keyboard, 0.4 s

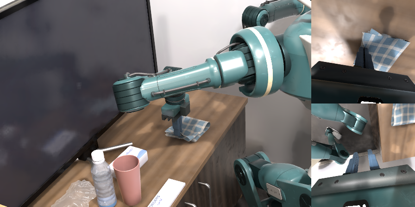R 237 726 1322, 0 100 0, -87 0 49, 26. L -20 895 1324, -1 100 1, 51 0 86, 2. Camera 1421, -5 51 86, 99 11 0

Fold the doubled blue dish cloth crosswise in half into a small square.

L> f3 z22
